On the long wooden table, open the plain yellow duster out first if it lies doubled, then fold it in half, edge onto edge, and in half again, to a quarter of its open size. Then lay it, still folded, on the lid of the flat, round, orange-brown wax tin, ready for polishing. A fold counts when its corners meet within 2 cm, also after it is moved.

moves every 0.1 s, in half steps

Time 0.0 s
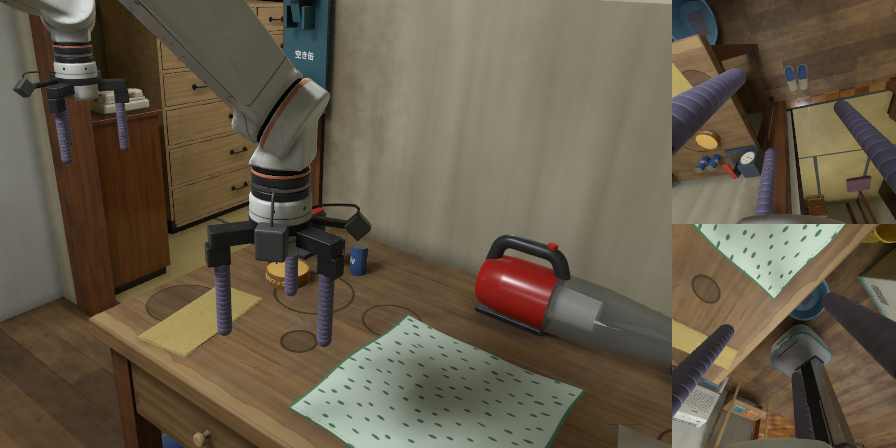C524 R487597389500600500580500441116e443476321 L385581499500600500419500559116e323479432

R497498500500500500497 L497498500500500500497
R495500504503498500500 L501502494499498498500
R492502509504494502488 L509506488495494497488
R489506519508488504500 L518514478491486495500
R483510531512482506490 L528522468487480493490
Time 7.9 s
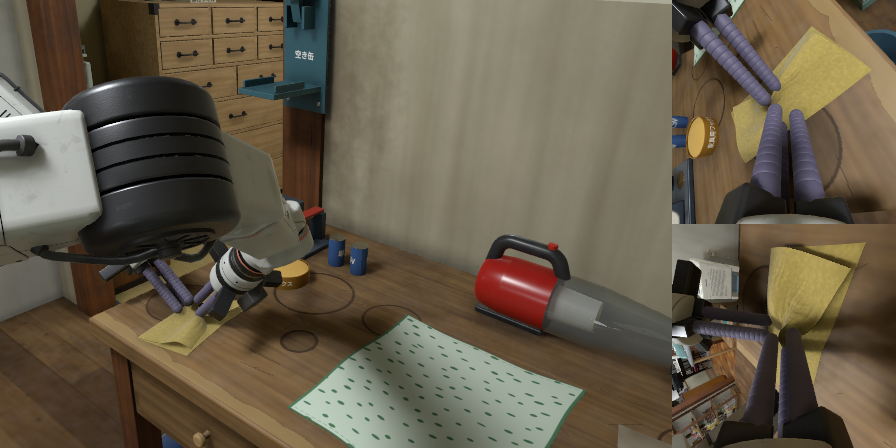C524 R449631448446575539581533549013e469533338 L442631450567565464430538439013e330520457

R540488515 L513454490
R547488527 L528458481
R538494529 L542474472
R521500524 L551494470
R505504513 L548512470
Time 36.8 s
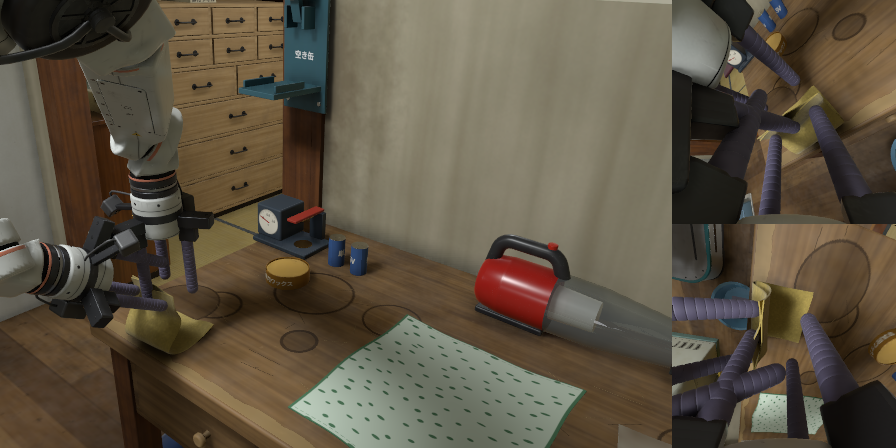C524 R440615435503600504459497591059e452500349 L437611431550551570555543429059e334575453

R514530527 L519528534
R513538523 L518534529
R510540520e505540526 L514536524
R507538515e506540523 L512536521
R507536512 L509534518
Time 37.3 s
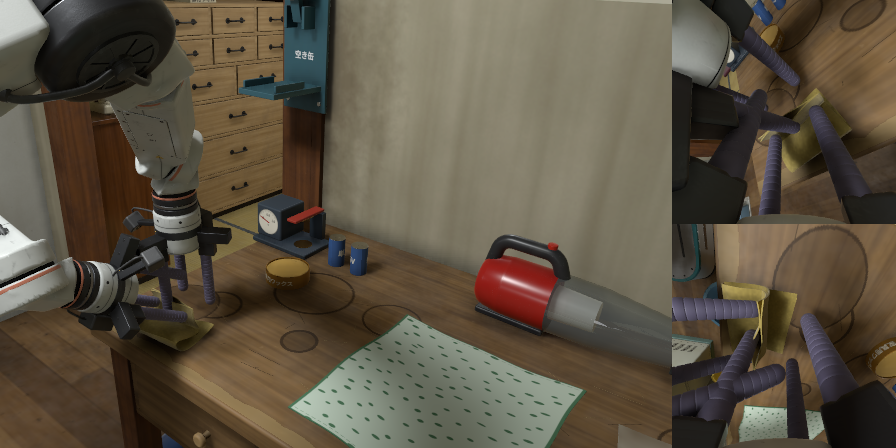C524 R445625442503600504458498591059e453509356 L442620438549551570556543429059e331582451

R506532511 L510532515
R507522512 L508526514e490528490
R507504515 L503516508
R510484520 L499508506
R516474523 L501500504
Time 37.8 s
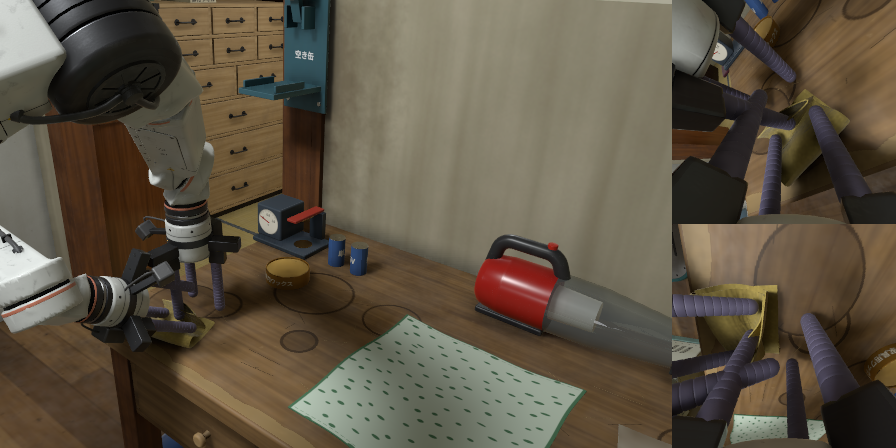C524 R448629446503600504458498591059e452513360 L443627440550551570556543429059e330587449

R516472523 L503498508
R515472526 L507498512
R518472529 L510496515
R517470525 L511490517
R512466519 L510482515
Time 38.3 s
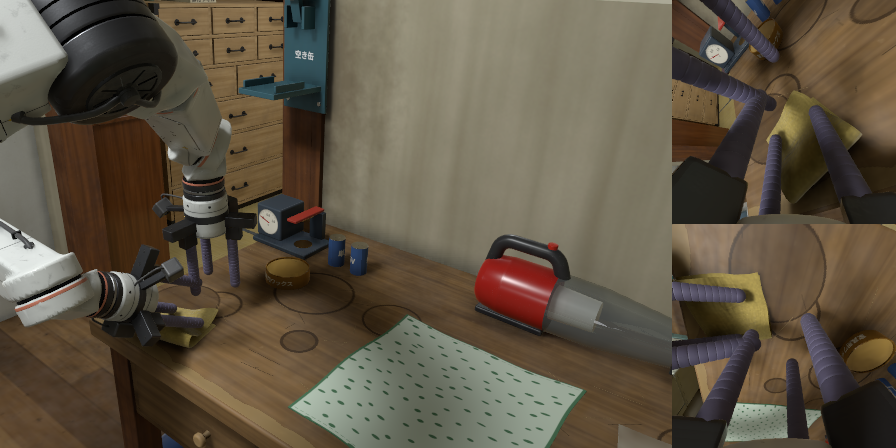C524 R453622454503600504458498591059e451514362 L446626444550551570556544429059e330587449

R506470511 L500466500
R501478504 L485456481502500499497
R494488492 L470468455503502498500
R485498481 L457488435503502498496e501494502
R483504475 L450496427503500498500e508496497
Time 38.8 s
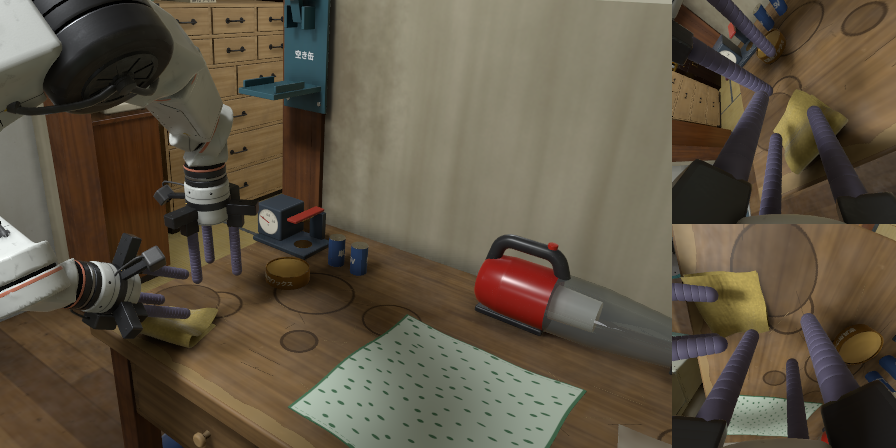C524 R453617453503600504458497591059e451511361 L441619436551549570555544429054e331582451

R481504476 L449500426503500498497e516490495
R481504476 L449500426505500496500e523482494
R484504477 L450500427505500496500e530480489
R486504478 L457500435e530482487
R488502484 L466500450503500500500
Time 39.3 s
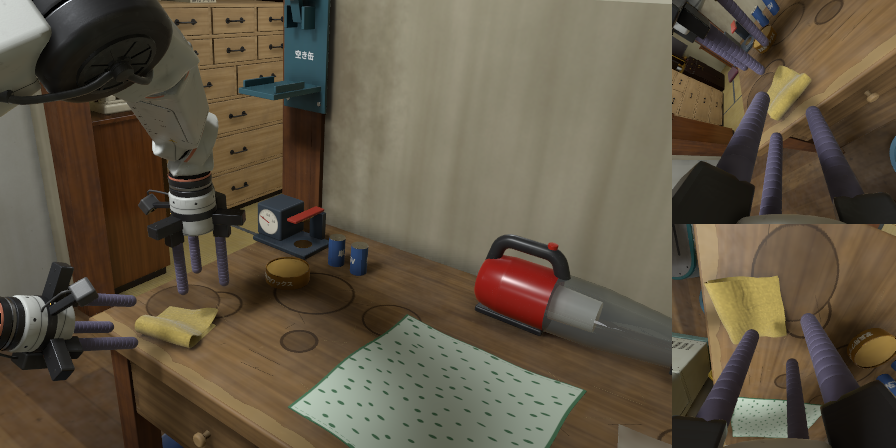C524 R448619447503600504458497591059e452508358 L428619417553545572556544430051e337577450

R491500492 L481500472
hold
R497498500
hold
R497498502500498500496 L499500498500498500497
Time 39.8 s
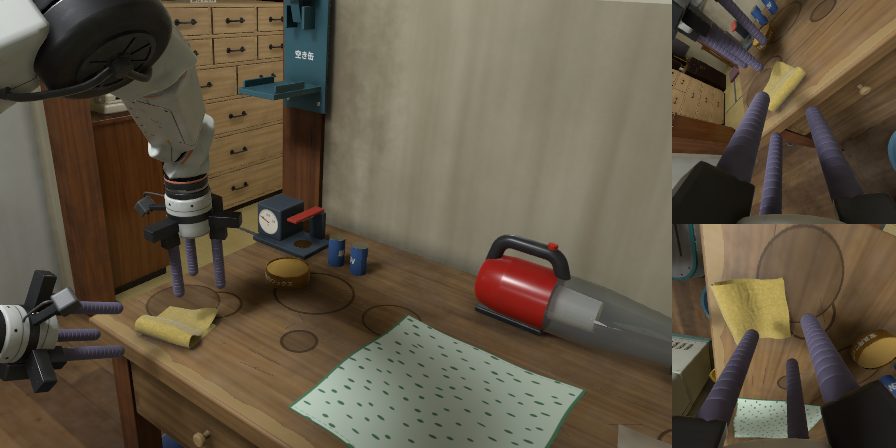C524 R448619446503600504458497591059e452508357 L426619414553544572556545431051e339575449

R498504514500490500500e503524513 L509506508497490500500
R498510530500482500489e501538524 L520512520496480501500
R501516543500476500500 L529518528494472502497
R500520548502472499497 L532520531494470502496
R498526540502476499500 L528522529494474502500
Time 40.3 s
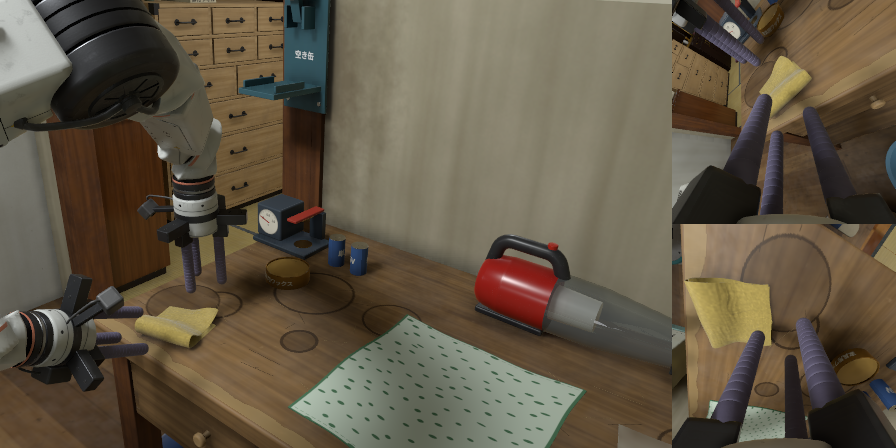C524 R448623455502600504443497582045e451516363 L432624419537548579568544441044e346576442

R497532528502482499500 L521522527496482501500
R498538514 L513522526498490501500
R498540504 L507518522500498500500
R496530495 L505510519
R494516489 L504504515
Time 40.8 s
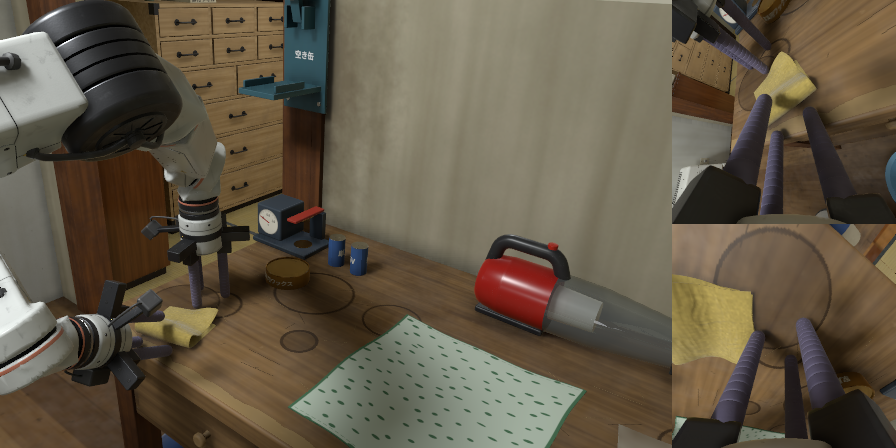C524 R448633459502600505436497577045e450524368 L437630426529550581573543447044e346581439

R492504483500500500500
R491498479 L498498501
R491496479 L497498500
R491498479
R490498480
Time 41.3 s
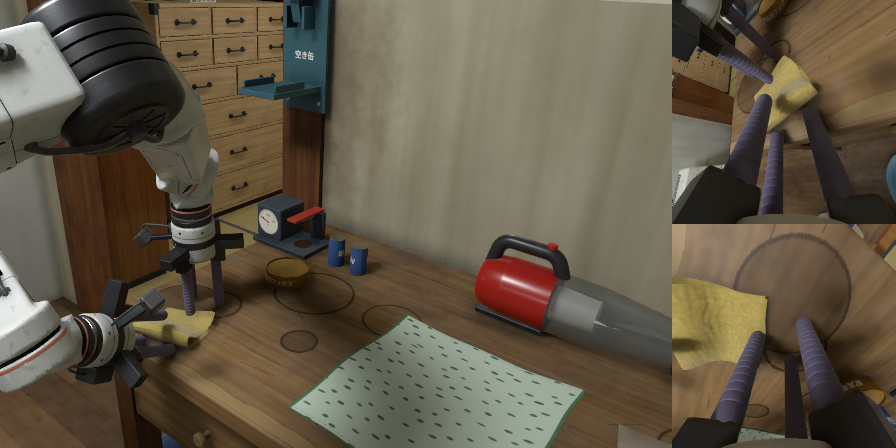C524 R446634454502600505436497577045e452521365 L437630427530550581573543447044e346582440

R491496482e508502491 L496496495
R495498487 L492496486
R495498494 L489492476e506498495
R498494501 L487484467e512492493
R501488507499500498503 L484478460500500500503
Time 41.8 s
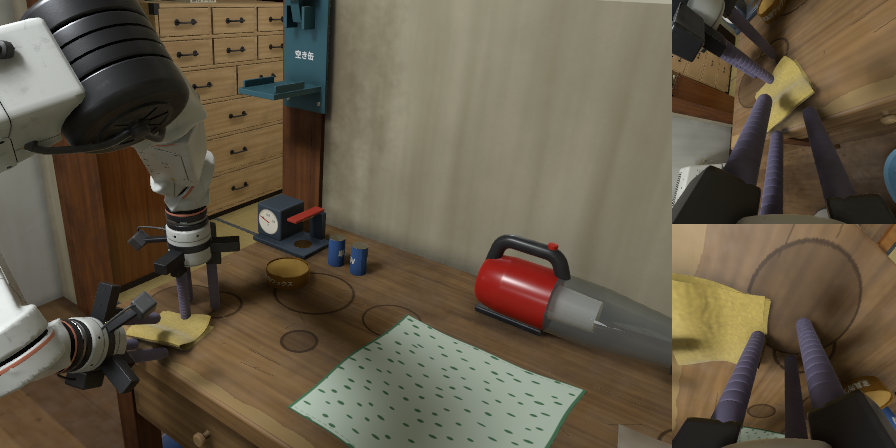C524 R445634451502600505436497577045e453520363 L435628423530550581573543447044e348580439

R500474510500500500503 L481474456502500499500
R500460510500500500505 L481472456506500498505
R500454503 L484476460509498498500
R497454500 L488480469509498498500
R499470498 L492488483506500498500
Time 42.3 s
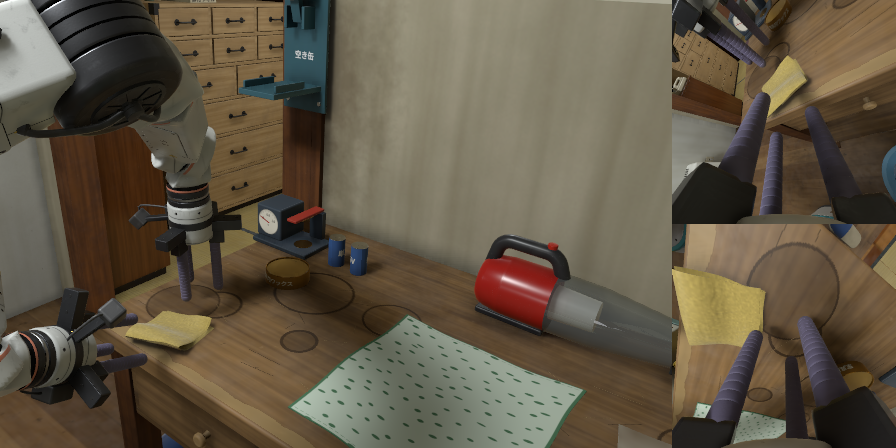C524 R446624453502600505436498577050e452516362 L431622412531544584573545449049e357568435

L493496495502500499500
hold
hold
L499498498
hold
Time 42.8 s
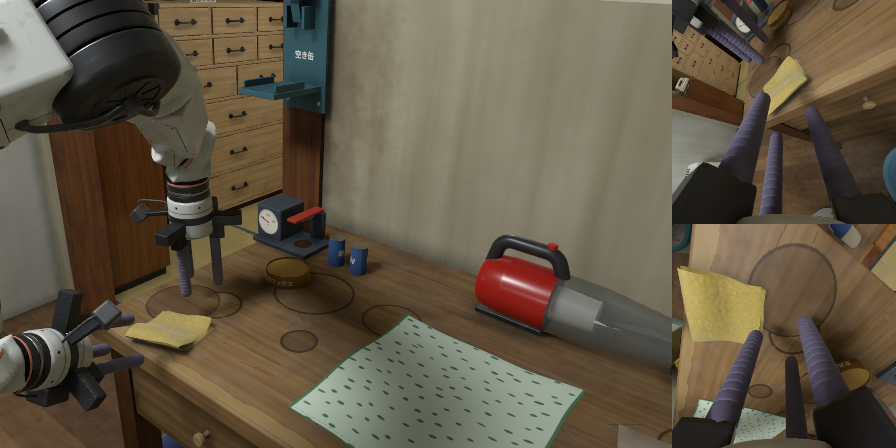C524 R446623453502600505436498577050e452515362 L431622411531544584574545450049e357567434

R494502492502500499503 L492502499502506499504
R490510480502502499500 L479508496505516496500
R487516470500504500508 L469514493509524495509
R484520464500504500500 L465516492511530494500
R488522466500504500500 L467518490511528494500
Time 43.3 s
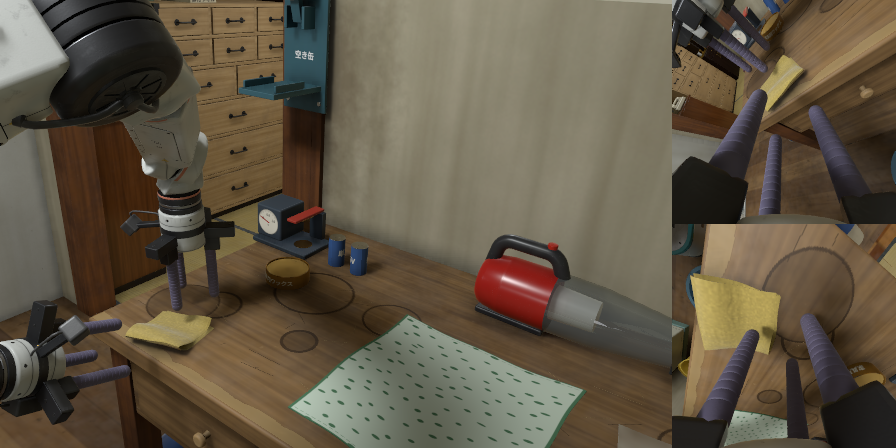C524 R444627447502600505438497578058e453514359 L426625410547538580566546440058e351570440

R490520475 L474520493509520495500e466530522
R493516485e509514498 L485520494506512495500e477528510
R497516492 L493520498505506496500
R498514497500502500500 L497518500505502496500
R496510495 L497516500505500496500
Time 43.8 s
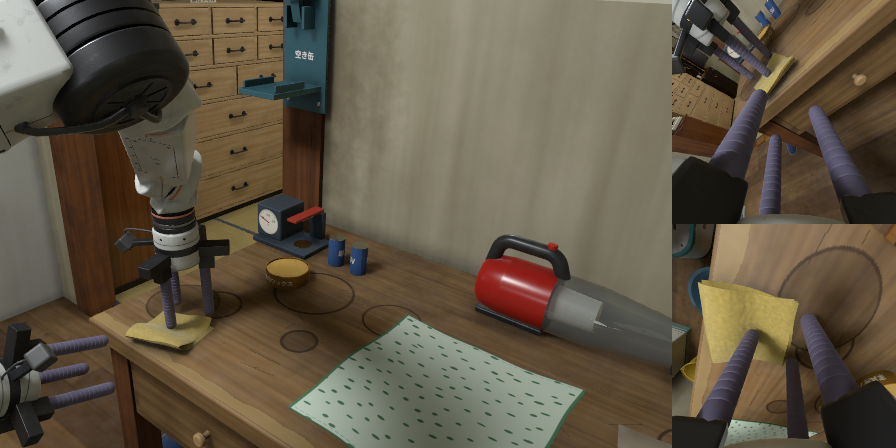C524 R443632443502600505439497579058e455515358 L422631409557531576561547436058e347574442

R493506488500506500500 L498512501503498498500
R490502477500512500500 L501508504502498499500
R489500470500516500500 L502502506502500499500
R487500470500516500500 L503502508503500498500
R487500470500516500500 L503502508
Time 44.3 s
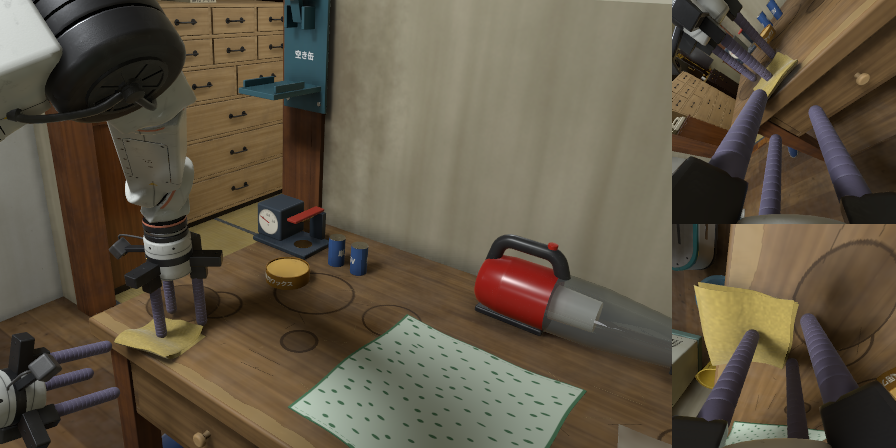C524 R440633438503600505448497586058e454511356 L423634410557528578562548438058e348576441

R489500470500516500500 L503502508502500499500
R491500472499514498500 L506502511502500499500
R490500477499512498500 L511502517
R492500486500508500500 L515500526
R495500494 L523498536
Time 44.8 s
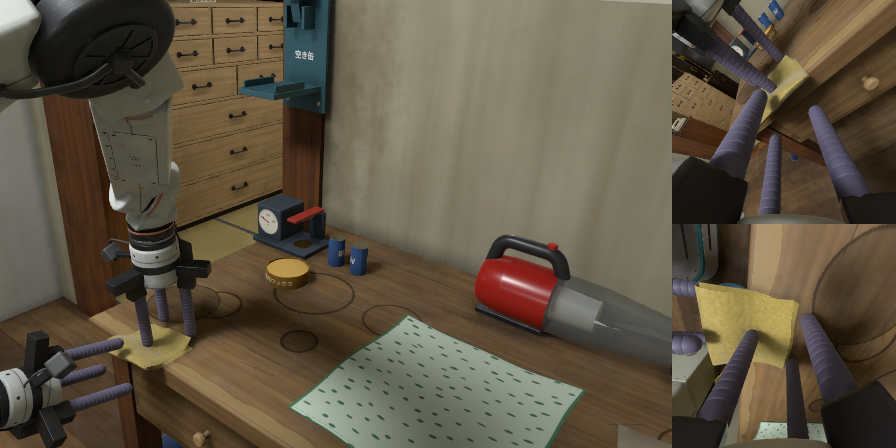C524 R438633431503600505459497591058e454507354 L426635414557526578562548438058e345578442

R498500497 L524496537502500499484
L521492530
L511492517500502500466
hold
L499498498500500500460
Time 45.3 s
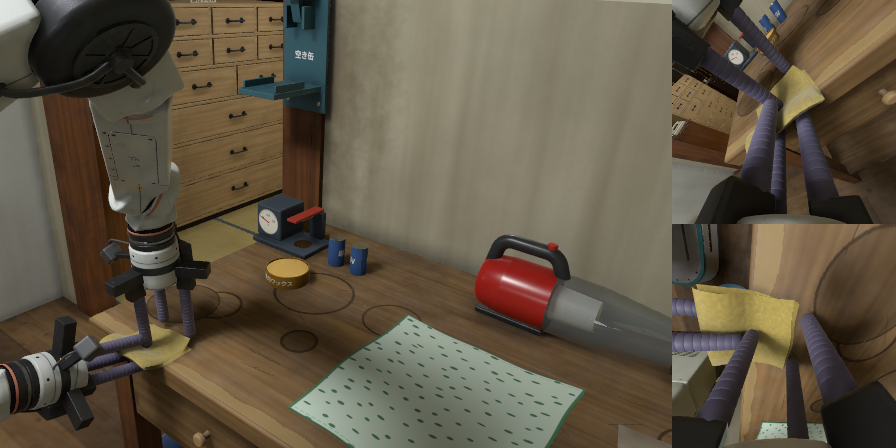C524 R438633431503600505460497591058e454507354 L431634421557526578562548438024e342579445

L498500497
R500496503500500500503
R502488506500500500503 L496500498
R506476511
R508464514e502500496
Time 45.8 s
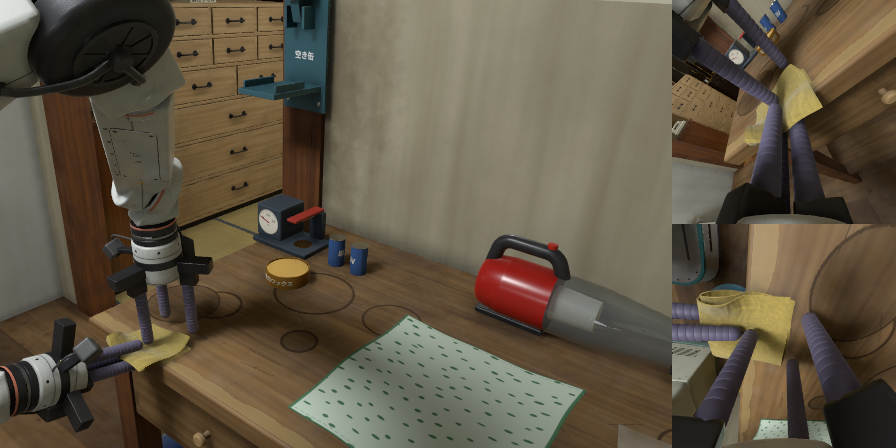C524 R439631432503600505460497591061e454506353 L431634421557526578562548439012e342579444

R513454520e502498496 L498490497
R518446526e497496500 L498478497
R518446529e497496502 L496470498
R515450526e497498505 L496470501
R520460512 L497472500
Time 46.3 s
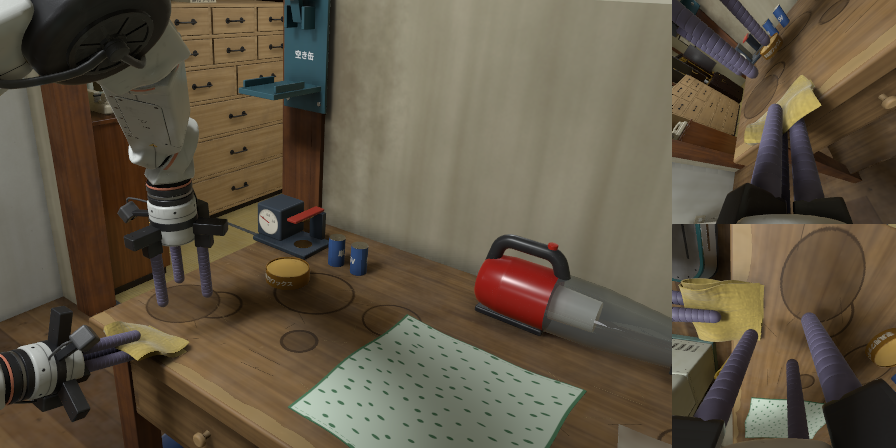C524 R444618439503600505460497591061e453504352 L431629421557526578562548438011e343576446

R528476491499500498500 L499478498500500500500
R541484471 L500476500498500501500
R557482456 L498472501496500501500
R569476448 L498470501494500502500e487496513
R569478446 L500468503495500504500e489496511
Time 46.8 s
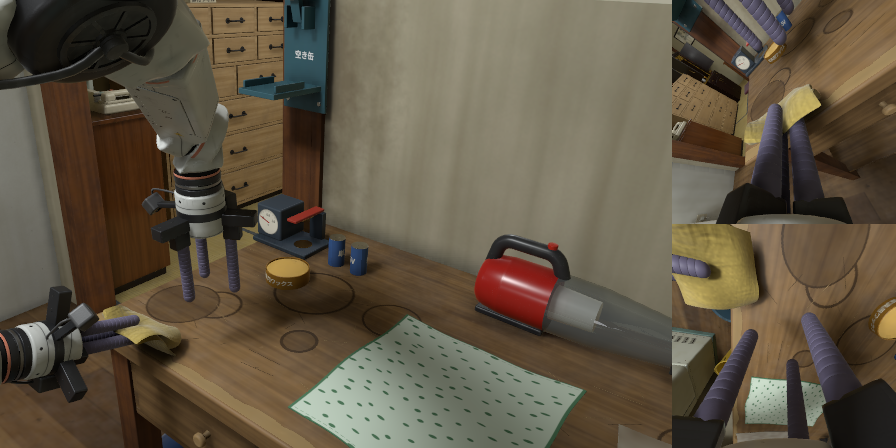C524 R458612431503600505460497591061e458502340 L431622421557529577561547437011e342572448

R569482446 L500470503497500502500
R570486447e525514445 L501472504497500502500
R570490447e525518447 L501474504
R569492446e522518450 L501474504498500501500
R561492452 L501478504497500502500
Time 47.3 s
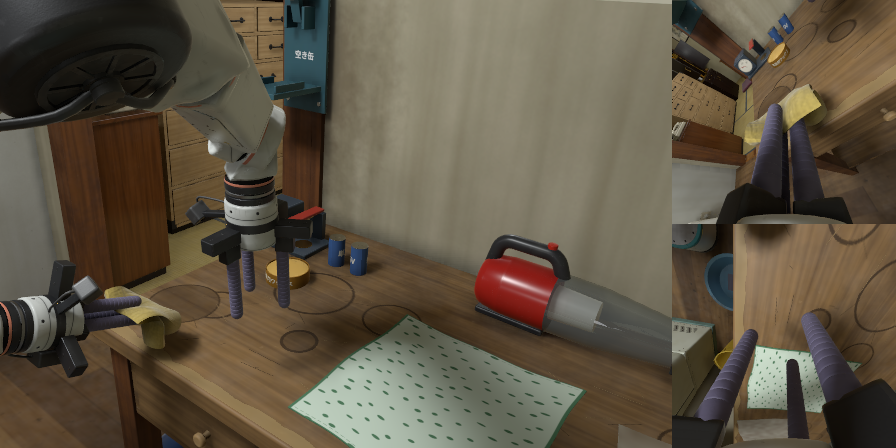C524 R478609416503600505459497591061e465505323 L432615422556533576560547436011e340569450

R547494463 L501482504
R528496478 L498488501
R511496491
L497498500
hold
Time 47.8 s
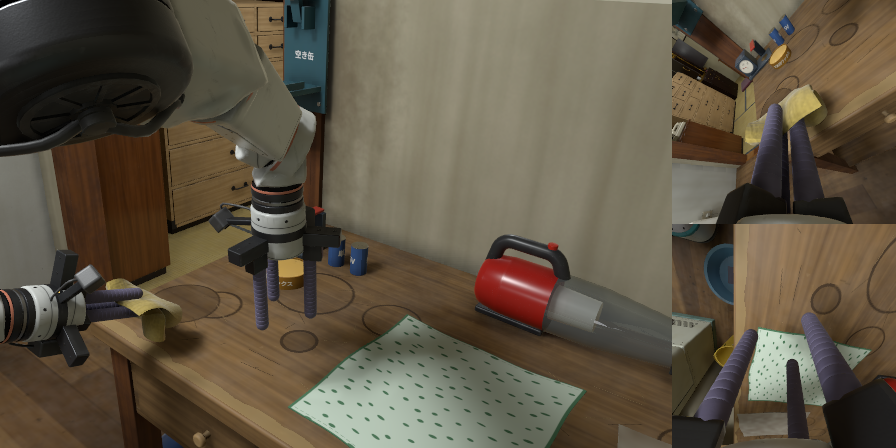C524 R486608411503600505459497591061e466506318 L432613423556534576560547435011e340568451

hold
hold
hold
R502498509504504502495 L504496512499502498500
R506498521508508504487 L514496527499504498500
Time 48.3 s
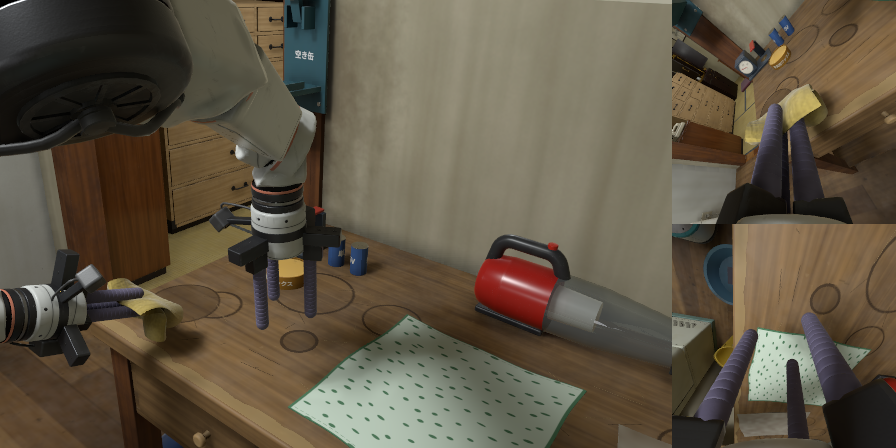C524 R486608412503600506461496592061e466507318 L433613423556534575559547435011e339569451

R513498536512512509500 L527494547500508500500
R521498550517518512486 L538492562500512500500
R526498556520520512500 L545490574500514500500e446530522
R527498560523522513491 L546490578500514500500e449526520
R525496561524524514500 L546490578499516498500e455518517
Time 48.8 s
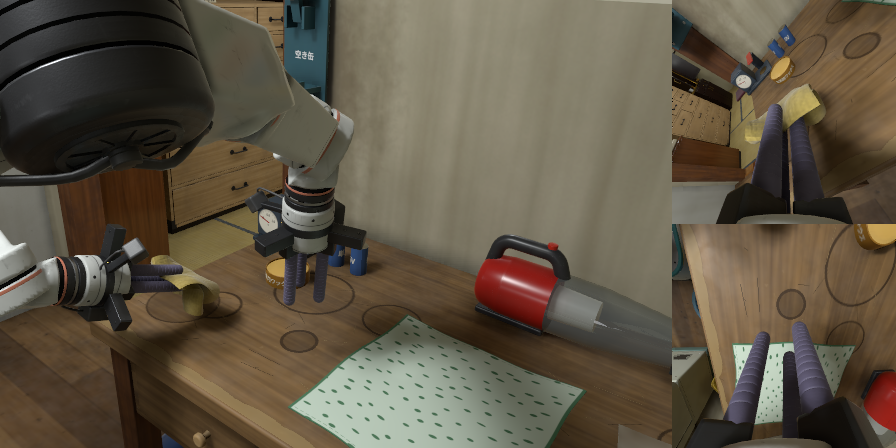C524 R492608425494598521478478595029e468513322 L444611441563535570553547429011e328574456

R527496560524522514490 L548488577499516498500e463512514
R528496562523522513500 L548488577500516500500
R525498561523522513495 L548490577500516500500
R521498562521522511500 L550492573500512497500
R518498565521520511500 L553492568500510497500
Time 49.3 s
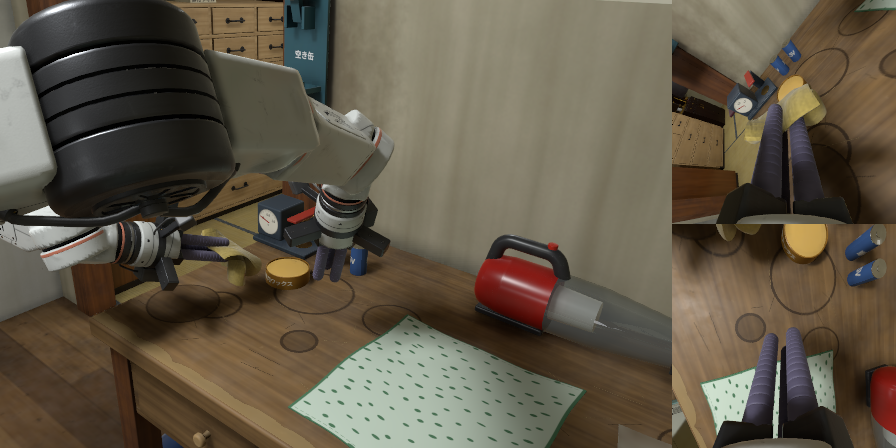C524 R500608442489590542502458591014e470521328 L458609462571534561543547423011e322575459

R510502568520518510500 L558496561e527504486
R504506570517518509500 L562500556e538508478
R500506571517518509500 L564502552500502500500e547504473
R500504571517516509500 L562500553e552500469
R499504567516516508500 L560500550e556500464
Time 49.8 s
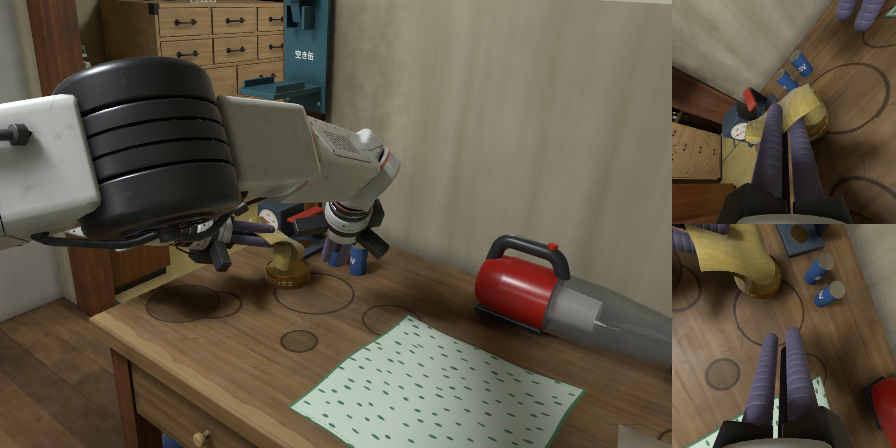C524 R503610462488580558522445581014e469530339 L476610478573534559541547422011e332575453

R498504562516514508500 L555500544
R499502547512510506500 L540500532
R499502528507508502500 L526498520
R496496514504504502500 L512496509
hold
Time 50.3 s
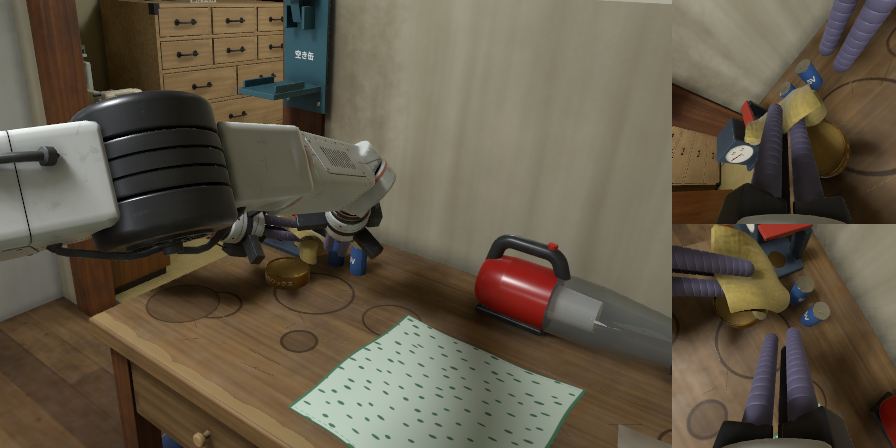C524 R503612473490575566531440573014e467536346 L486611487573534559541547422011e342575447

hold
hold
hold
hold
R496498498 L504502505
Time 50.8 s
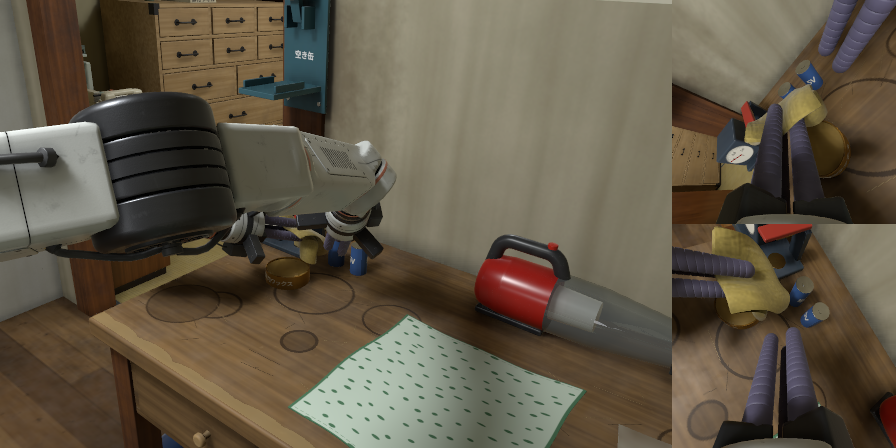C524 R503612473490574566531439573014e467536346 L486611486573534559541547422011e342575447

L510510510
L511520511
L509524508
R496498501 L500524500
R492496503 L489522493
